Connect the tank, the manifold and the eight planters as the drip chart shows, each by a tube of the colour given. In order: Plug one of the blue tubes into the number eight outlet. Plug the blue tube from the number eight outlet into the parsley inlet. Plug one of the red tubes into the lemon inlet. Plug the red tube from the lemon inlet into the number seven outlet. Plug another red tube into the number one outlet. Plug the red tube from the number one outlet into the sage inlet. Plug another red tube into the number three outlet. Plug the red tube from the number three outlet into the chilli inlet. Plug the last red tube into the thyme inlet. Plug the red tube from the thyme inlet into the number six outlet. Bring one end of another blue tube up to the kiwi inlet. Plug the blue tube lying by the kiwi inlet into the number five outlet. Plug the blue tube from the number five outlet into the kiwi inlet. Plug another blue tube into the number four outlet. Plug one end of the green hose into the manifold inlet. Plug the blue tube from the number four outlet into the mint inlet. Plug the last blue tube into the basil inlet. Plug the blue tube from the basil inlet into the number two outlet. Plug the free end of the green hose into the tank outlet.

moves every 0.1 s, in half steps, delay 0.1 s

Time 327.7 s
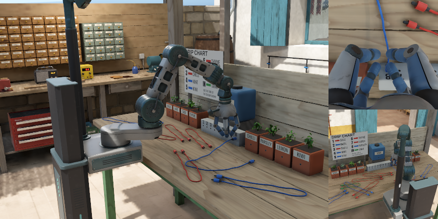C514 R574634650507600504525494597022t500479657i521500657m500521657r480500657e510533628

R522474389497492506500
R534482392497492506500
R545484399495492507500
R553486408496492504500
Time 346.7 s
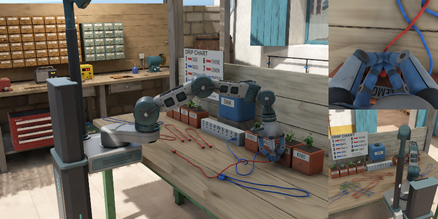C514 R614644591509598485526512596004t500490658i511500659m500512660r488500660e538566607

R507498505503498494500i489500495m500488494r513500494
R509500507503498492500
R509500509503498492500t500507496i487500493m500487493r515500492
R511502509505498491500t500508496i486500492m500485492r516500491
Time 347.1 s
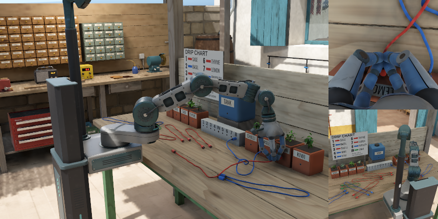C514 R615644592513598487526509596003t500490658i511500660m500512660r488500660e537564605

R513500511505498491500t500509496i484500492m500484492r517500491
R513498513t500510495i483500491m500482491r519500490
R515498515t500511495i482500490m500481490r520500489
R513498513t500511494i481500489m500481489
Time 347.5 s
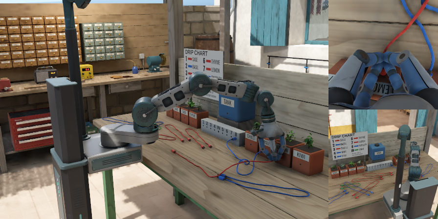C514 R616644593517598489526506596002t500490658i510500659m500512660r488500660e536563604

hold
hold
R503498508t500513492i477500486m500477486r524500485
R496498504t500517490i472500482m500472482r529500481
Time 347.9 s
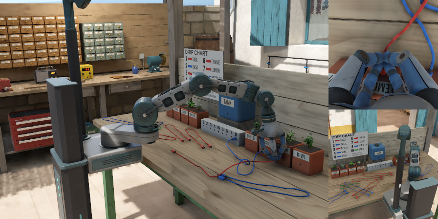C514 R616644593516598489526506596002t500491658i510500659m500512660r488500660e536563604

R494498505t500510493i481500487m500480487r521500486
R498498502t500497498i498500495m500496494r504500494
Rt500489500i509500498m500508498r492500497
Rt500488501i511500499m500509498r490500498
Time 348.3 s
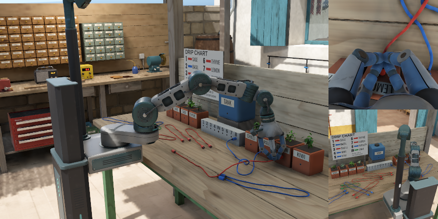C514 R616644593517598489526506596004t500489656i511500657m500513658r488500658e535561604

Ri511500500m500510500r490500499
Ri506500500m500505500r495500500
Rt500499500i502500501r498500501
R498496502m500502501r500500501
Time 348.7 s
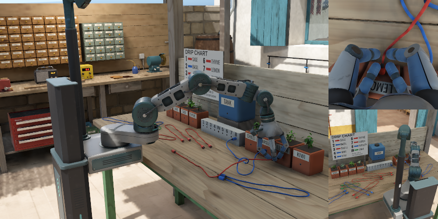C514 R616644593517598490525506597022t500479658i522500657m500520657r479500657e535561604

R486482503
R468466505i499500500m500502501r501500500e469464493
R439458510m500501500e445442487
R413460516500498500500m500499500
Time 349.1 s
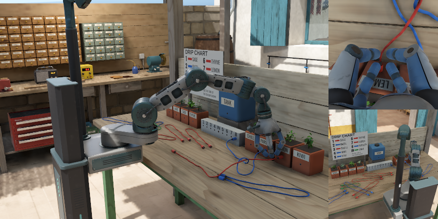C514 R611639594518598490525506597024t500479658i521500658m500522658r479500658e532557603

R400466526502488502500m500499500
R399474532503478506500
R403482535503470508500
R407486539503462508500
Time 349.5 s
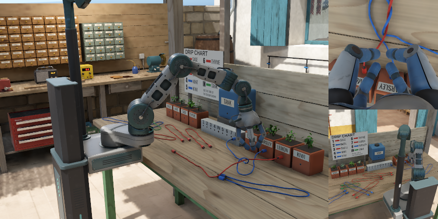C514 R591632599518598492515505599023t500479658i521500658m500521658r479500658e515542600

R408490541503458508500
R406492541501454508500
R410492545501452508500
R414490548501450510500
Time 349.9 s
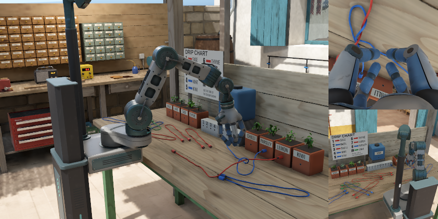C514 R571630608516599498483505598023t500479658i521500658m500521658r479500658e499533599

R416492550501448510500
R416492550499448510500
R416494548499448508500
R418494550499448508500
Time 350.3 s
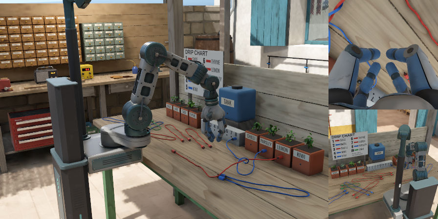C514 R553628619510599502448503585023t500479658i521500658m500521658r479500658e487529598

R420494550497450508500
R421494552497450508500
R419494552497452508500
R416494550497456506500
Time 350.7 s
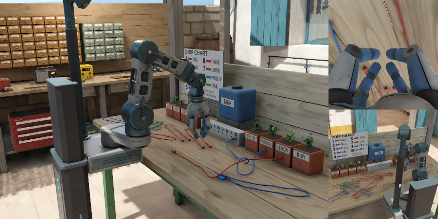C514 R535627629504600503420502560023t500479658i521500658m500521658r479500658e478526598

R413494553497460506500
R413494555496464504500
R421494552496472504500
R434494545498482504500
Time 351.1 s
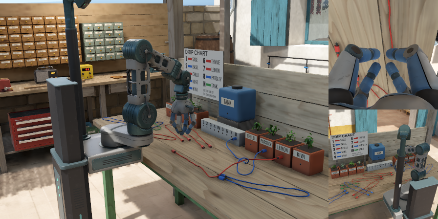C514 R517626640501600500406501535023t500479658i521500658m500521658r479500658e472525596

R449496535500492502500
R462498524
R479498514
hold
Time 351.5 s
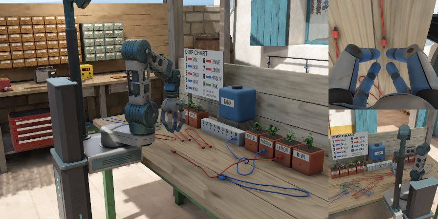C514 R506625647501600500405501530023t500479658i521500658m500521658r479500658e470525595

hold
hold
R509522487500498502500
R516546476
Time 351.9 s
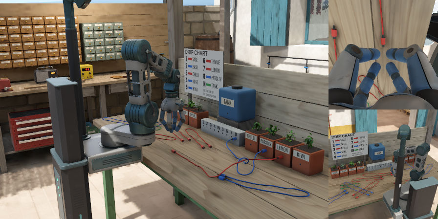C514 R506625647500600500404500530023t500479658i521500658m500521658r479500658e471525595

R519568468500498500500
R519580468500496498500
R514580475
R508572483
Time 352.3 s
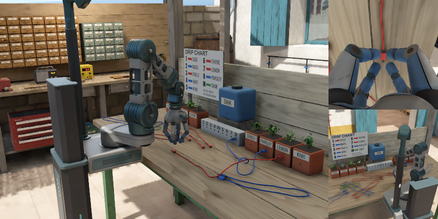C514 R510638641499600500404500528023t500479658i521500658m500521658r479500657e475525600

R503554492
R500538498
R500530500
R502528500
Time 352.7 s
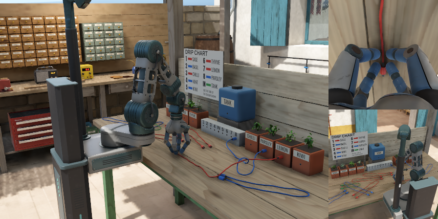C514 R511651639500600500404500527023t500479658i521500658m500521658r479500657e482527608

R502518500
Rt500505500i495500500m500495500r504500500
hold
Rr505500500
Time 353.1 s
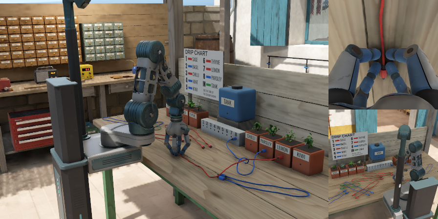C514 R511653639500600500404500527019t500481657i519500657m500519657r481500657e484528610

Rt500505500i495500500m500495500r505500500
Ri495500500
Rt500505500m500501500r499500500
Rt500505500i495500500m500501500r499500500
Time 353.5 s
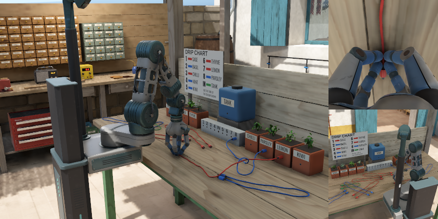C514 R511653640500600500404500527010t500486658i514500658m500515658r484500658e484528610

Rt500505500i495500500
Rt500501500i495500500
Ri494500499
Rt500503498i497500498m500499499r501500499
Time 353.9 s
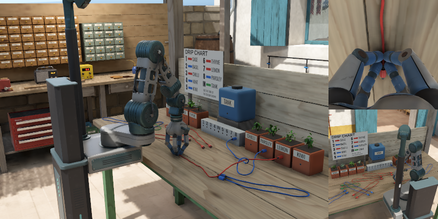C514 R511653639501600500404501527010t500488658i512500658m500516657r483500657e484528610

Rt500506498i494500497m500495498r505500498
R498510500
R498502500
R498490500t500505498
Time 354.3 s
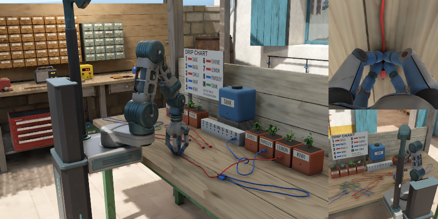C514 R511653639501600499404501528007t500488658i512500658m500514656r485500657e484528610

R498478500
R500466498i493500497
R500462500
R498462502
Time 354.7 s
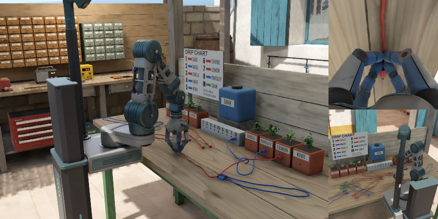C514 R511648639500600500404500527007t500488659i512500658m500514656r485500657e481527607

R498476502
hold
hold
hold
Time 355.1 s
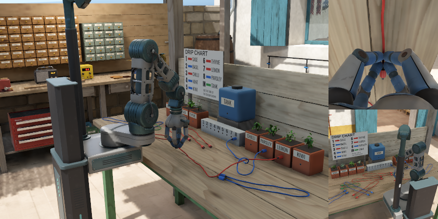C514 R511644639500600500404500527007t500488659i512500658m500514656r485500657e477526603

hold
R515484505500506500500t500506497i492500496m500497498r504500498
R531470511500516500500m500496498r505500498
R548466519500532500500
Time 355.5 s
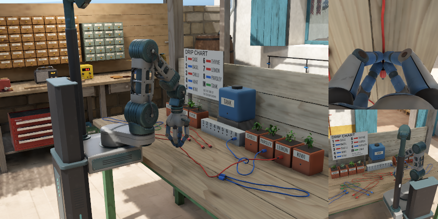C514 R513641640500600500405500530006t500488658i512500658m500513656r486500657e477526603

R558470523500548502500
R567478526502560502500
R571486525502568500500
R569494526500570498500
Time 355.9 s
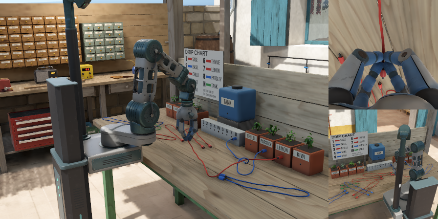C514 R526636645499600501423499563006t500488658i512500658m500513656r487500656e482526606

R569498528500572498500
R567504526502572500500
R567508524502572500500e547518530
R567514524500572498500i491500496e549522529
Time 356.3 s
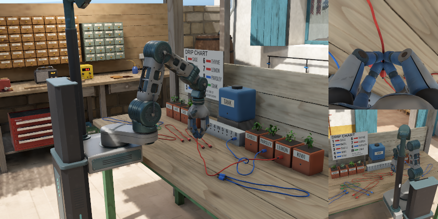C514 R540636651500600501466499594006t500488658i512500658m500513656r487500656e492528614

R567518524500570498500e549522533
R569524528502564498500
R571530531502556498500
R567530532500536498500
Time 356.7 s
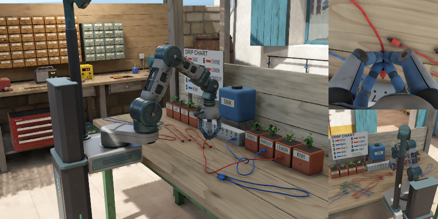C514 R555640656501600501515499599005t500488658i512500659m500513656r487500656e503534622

R561524532500518498500t500506497
R549514527
R536506519
R519502510
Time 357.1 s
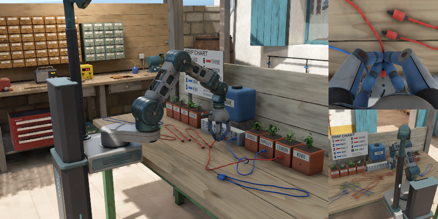C514 R567644662501600501528499596005t500488658i513500659m500513656r487500656e514540630

R506500503
hold
hold
hold
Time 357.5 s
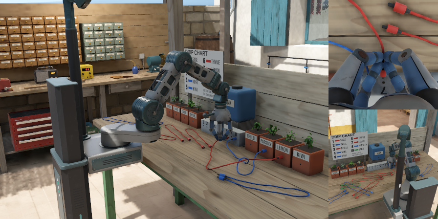C514 R569645663502600501527498596005t500488658i513500659m500513656r487500656e515541631

R506502503501496494500
R513502505505494491500
R513500507503496494500
R511500507
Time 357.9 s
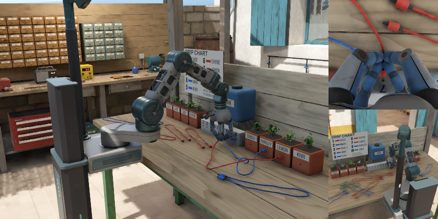C514 R570645664505600503525496597005t500488658i512500659m500513656r487500656e515541631

R511500507
R511500505
hold
hold
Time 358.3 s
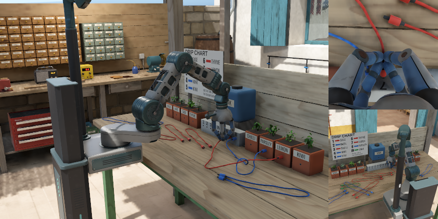C514 R573645665506600503524496597005t500488658i513500659m500512656r487500656e516542632

hold
hold
R504502504t500508496i489500494m500495498r505500497
R509502507t500511495i485500492m500491496r510500495
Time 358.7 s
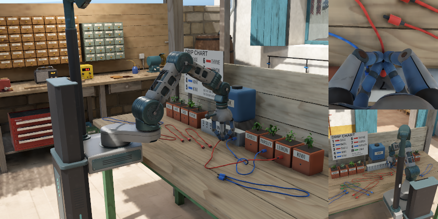C514 R573645665506600503524496597005t500488658i512500659m500512656r487500656e516542632

R511500509t500511494i484500491m500490495r511500494
R511500509t500512494
R513500507i483500491
R515500509502498498500
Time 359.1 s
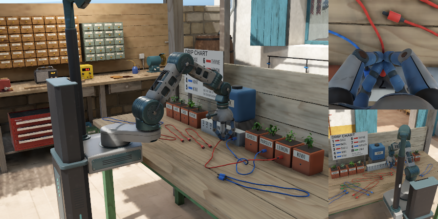C514 R574645666505600503524496597002t500488658i512500658m500510655r489500655e517543633

R517500510
R519498512
R519498510
hold
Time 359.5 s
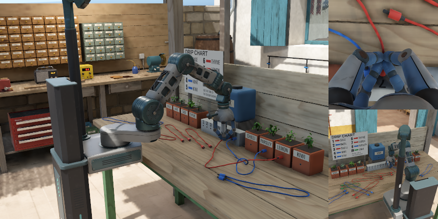C514 R574645667505600503524496597001t500489658i513500659m500509654r490500655e518544634

hold
R510496503
R504492500
R508494501
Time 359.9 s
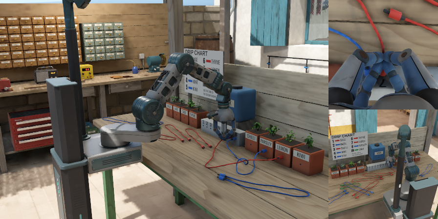C514 R575645667505600503523496597001t500489658i512500659m500509654r489500655e518544633

R511498505
R517498508
R519498510
hold
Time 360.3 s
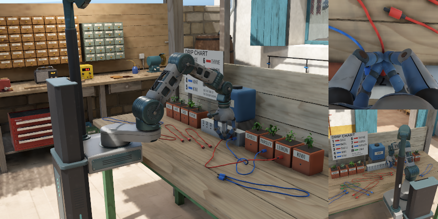C514 R575645667505600503523496597000t500489658i512500659m500508654r490500655e518544633

hold
R506498501t500514492i479500488m500490494r512500493
R496498496t500517490i474500484m500485491r517500490
R496498496t500511493i482500488m500491494r511500493
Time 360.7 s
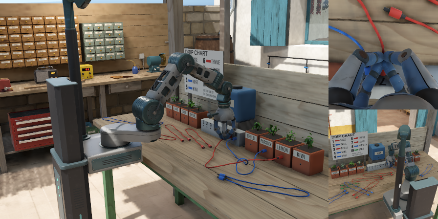C514 R575644667505600503523496597000t500489658i512500659m500508654r490500655e518544633

R498500498t500499497i497500495m500503500r499500499
Rt500491499i508500498m500512503r490500502
Rt500490500i509500500m500513504r490500503
Rt500490501i509500500
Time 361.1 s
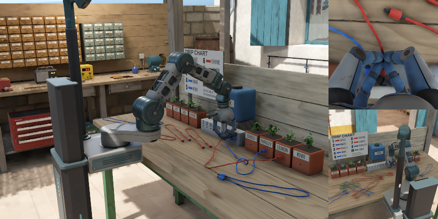C514 R575644667506600504523495597010t500485656i515500656m500514655r485500656e517543633

Rt500496501i504500501
Rm500501500
R498496498t500501500
R489480493500502500500
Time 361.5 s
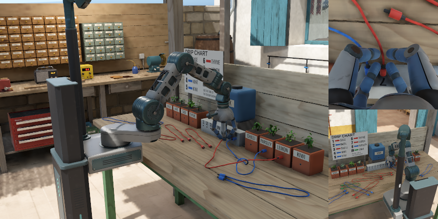C514 R575644666506600504523495597024t500478658i521500657m500521657r480500658e517543633

R477464488500508500500
R468460485500534502500
R464464485498562504500
R465472487498576504500
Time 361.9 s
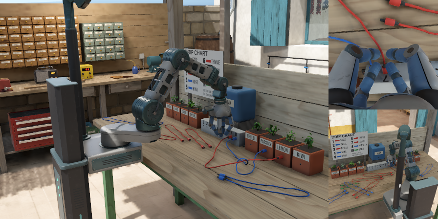C514 R570638664507600503534495594023t500479657i521500658m500520657r479500658e512538630

R467476489498582504500
R469480489500584504500e479486488
R467484491500584504500
R467486489500584504500
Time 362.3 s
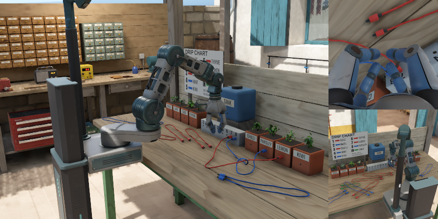C514 R562632661504600499585497552023t500479657i521500658m500520657r479500658e506534628

R467484493502584504500
R467484491502584504500
R465484491502582504500
R461484494502578502500
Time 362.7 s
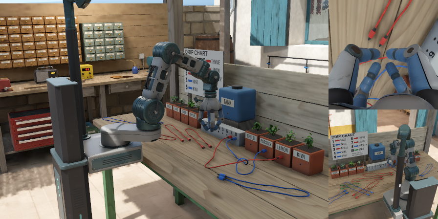C514 R555629659501600499600499493023t500479657i521500658m500520657r479500658e501531626

R461484496502570502500
R462486498502550502500
R468488497502528502500
R482494498500512500500
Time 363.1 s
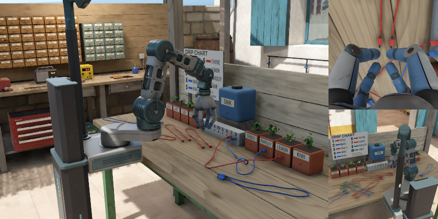C514 R547626658500600500587500450023t500479657i521500658m500520657r479500658e494528623

R494498499
hold
hold
R497522514
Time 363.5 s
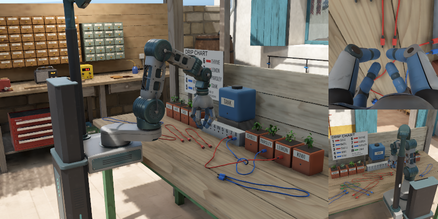C514 R545626658501600500585500448023t500479657i521500658m500520657r479500658e492527622

R495548529500502502500
R491570537
R491578535500504500500
R493576527
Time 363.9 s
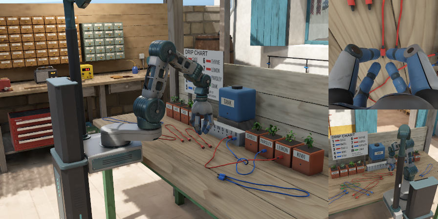C514 R544637664499600500585500447023t500479657i521500658m500520657r479500658e497529627

R494568519e531522529
R497554510
R498540502
R498532500
